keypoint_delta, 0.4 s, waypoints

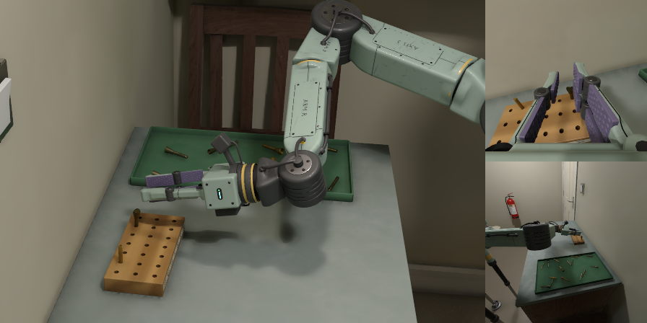R -117 691 1132, -96 23 17, 21 19 96, 20. Base. Camera 790, 2 49 87, 100 -4 0

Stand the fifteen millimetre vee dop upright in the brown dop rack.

R506477509506518509513542486 B500500500
